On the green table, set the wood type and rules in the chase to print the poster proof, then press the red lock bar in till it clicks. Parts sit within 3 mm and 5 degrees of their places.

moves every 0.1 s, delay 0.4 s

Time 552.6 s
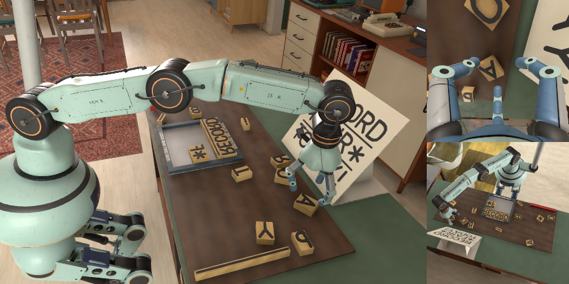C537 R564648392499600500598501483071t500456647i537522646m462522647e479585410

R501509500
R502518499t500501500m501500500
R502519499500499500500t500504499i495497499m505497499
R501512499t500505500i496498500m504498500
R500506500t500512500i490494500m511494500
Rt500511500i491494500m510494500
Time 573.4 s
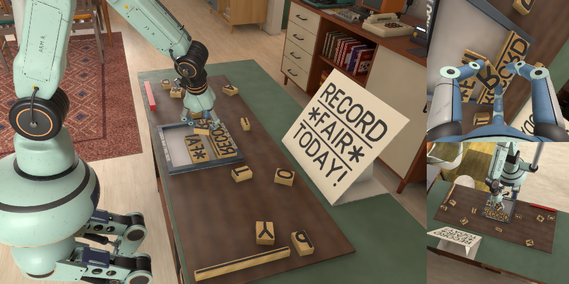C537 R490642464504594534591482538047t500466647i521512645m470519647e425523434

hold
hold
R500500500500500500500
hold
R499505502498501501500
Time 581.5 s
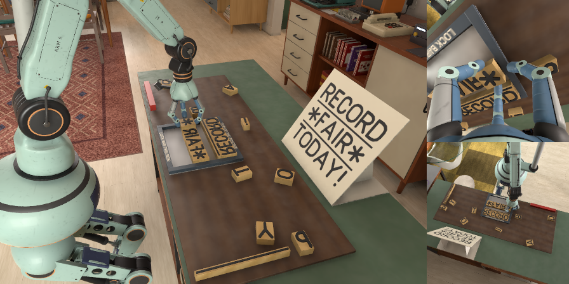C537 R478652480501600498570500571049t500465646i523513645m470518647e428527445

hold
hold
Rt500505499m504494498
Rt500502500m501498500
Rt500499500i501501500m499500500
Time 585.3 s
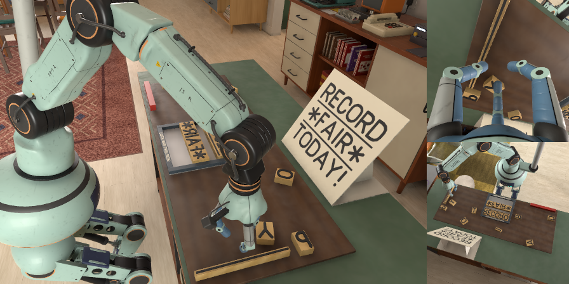C537 R516647351499600501475499597041t500471646i525514646m475514647e453547397

hold
R499509500
R497517500
R498517501t500504499i495497498m505497498
R499512501t500504500i496498500m504498500
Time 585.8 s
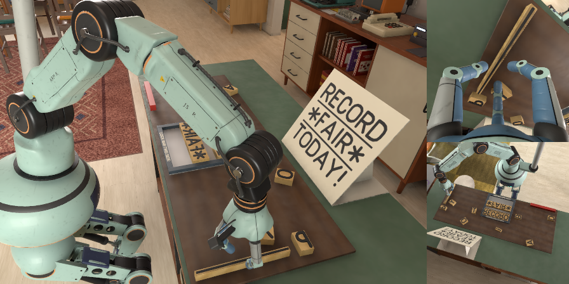C537 R517649348500600500472500596041t500471646i525514646m475514647e454549395

R500506500t500511500i490494500m510494500
Rt500510501i492495501m508495501
Rt500511500i490494500m510494500
Rt500502499i497498499m503498499
Rt500506497i492496496m508496496
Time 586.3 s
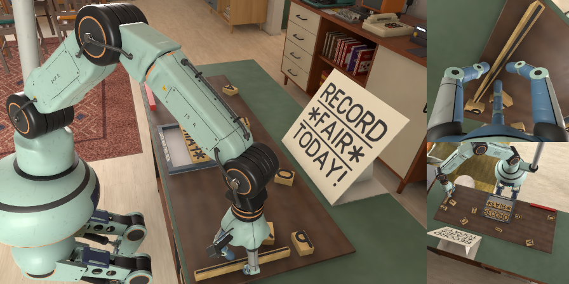C537 R517656348500600500472500596031t500476646i520512646m479512646e456551394

Rt500511494i488492492m512492492
Rt500513494i488491492m512491492
R500498500t500514493i491491494m509491494
R500490500t500513494i492492495m508492495
R499481501
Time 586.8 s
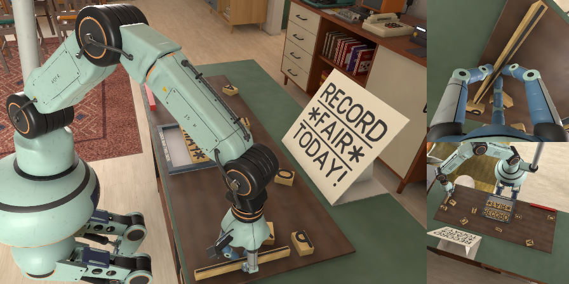C537 R517656348500600500472500596011t500484646i509507644m490507644e456551394

R496477508500503501500
R492475518500508500500
R486481533500514500500
R481487545499519500500
R479493552499522500500
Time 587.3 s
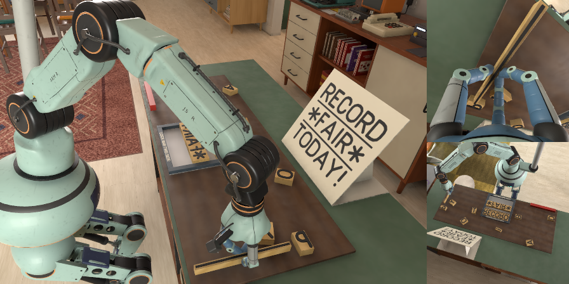C537 R516649349500600500474500597007t500484646i506507643m494507643e453547396

R477497555500524501500
R476499556500524501500
R476500557500525501500
R476500557500525501500
R476500557500524501500
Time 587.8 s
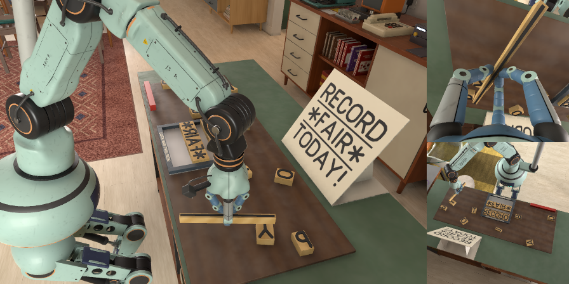C537 R506643373500600498509502600007t500484646i506507643m494507643e442533412

R476500557500524501500
R476500558500525501500
R477500556500524501500
R477500556501525501500
R477501557501525501500
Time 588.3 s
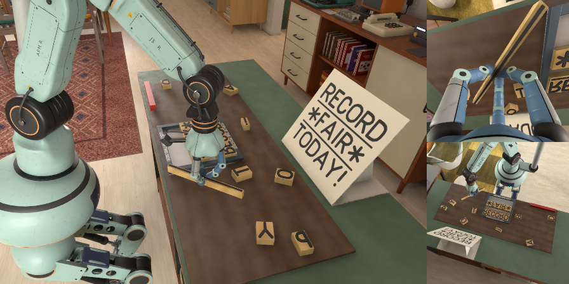C537 R493643404498600496553504585007t500484646i506507643m494506643e429525425

R477503557501524501500
R478506555501523501500
R480508549501521501500
R485510537501516501500
R490510525501511501500
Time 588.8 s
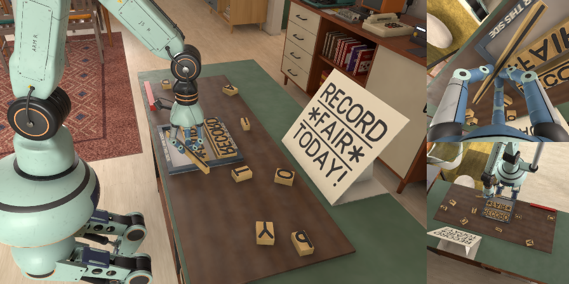C537 R480643435496600496585505552007t500484646i506506643m494506643e419521432

R496506512
R499502504
R500500501501500501500
R500500500
R500500500501500500500
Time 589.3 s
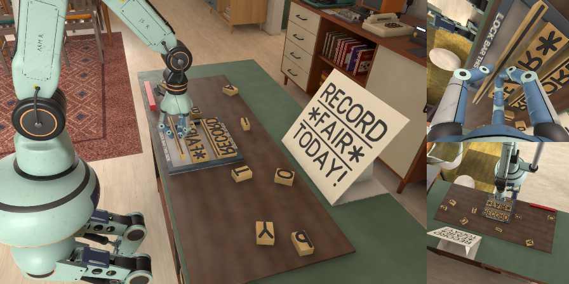C537 R473648452494600497596506528007t500484646i506506643m494506643e420522435

R500500500
hold
hold
R501502500502500501500
R502505500503500503500
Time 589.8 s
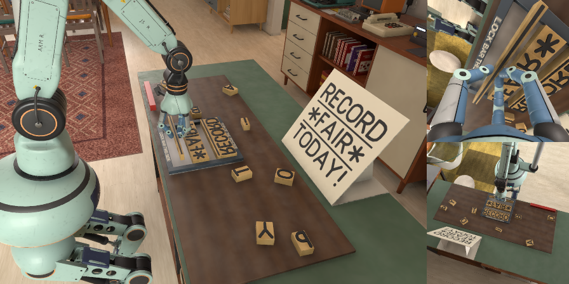C537 R473648453494600499596506528007t500484646i506506643m494506643e420522435

R501509499
R500512499
R500509498
R501505498
R500506499497500499500
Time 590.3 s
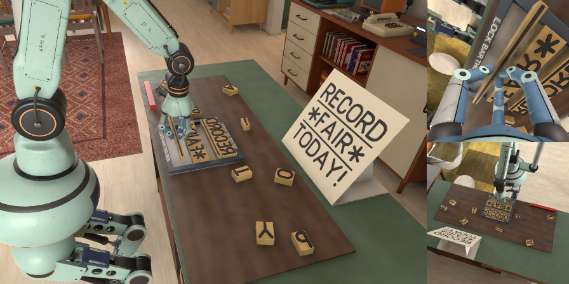C537 R473650452491600501596508528007t500484646i506506643m494506643e422523435

R500509501495500498500
R500507501
hold
hold
hold
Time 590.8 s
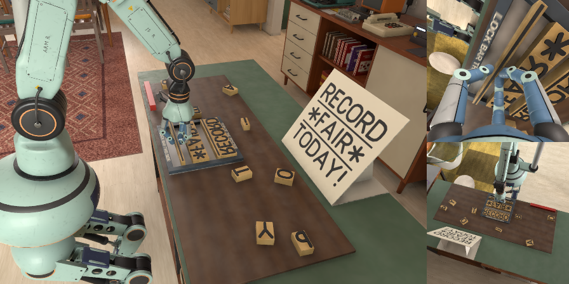C537 R473654452492600497596508528007t500484646i506507643m494506643e426524436

Rt500511495i494494496m506494496
Rt500504497i502498499m498498499
Rt500496500i511504503m489504503
Rt500493500i514505503m486505503
Rt500493501i515506504m485505504
Ri508503502m492503502
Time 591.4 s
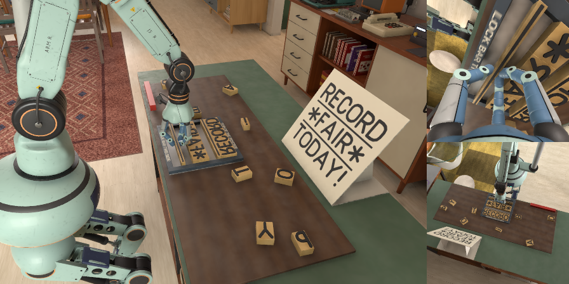C537 R473655452493600497596508528007t500483646i506507643m494507643e426524437

Rt500498500
Rm500501500
R500495500i499500500
R500486500t500501500
R500481500499495499500t500489500i510506500m490506500
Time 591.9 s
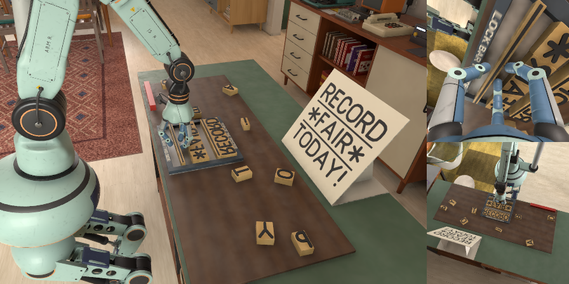C537 R473655452493600497596508528032t500476647i521512647m479511647e426524437

R500482501498487497500t500477500i521512500m479512500
R500487501497475493500t500470501i528516500m472516500
R499493500497462489500t500476500
R499497499499454487500
R499499499501450486500i505503499
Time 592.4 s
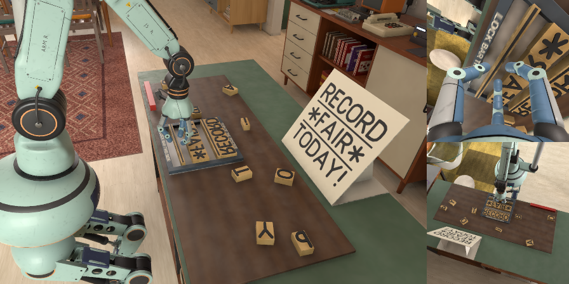C537 R473649452494600496594507533042t500470647i525514647m475515647e420522435

R500502499502456488500
R500507499502470491500
R501514499502483495500
R500520500
R503518501
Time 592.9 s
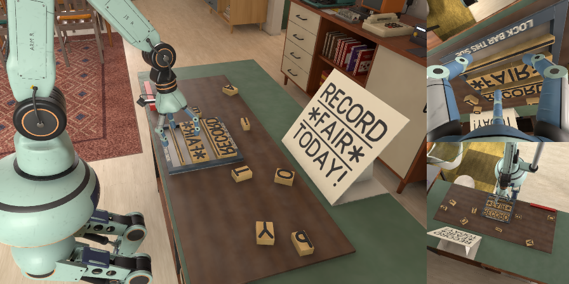C537 R474646452520598500543491590099t500442647i549529647m450529647e408518431

R509509503
R513502503
R514500504
R514499504
R513500504
